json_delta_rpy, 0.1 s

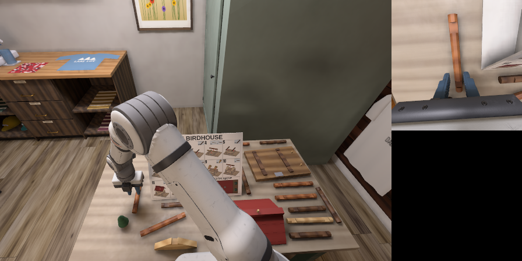R 439 390 65, 0 0 -100, 0 -100 0, 27. Base. Head -4 42. Camera 8 145 793, 75 -5 -66, -6 -100 0

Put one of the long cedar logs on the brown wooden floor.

{"arm": {"position": {"x": -0.3, "y": 0.2, "z": -0.9}, "rotation": {"roll": -0.3, "pitch": 0.1, "yaw": 0.0}}}
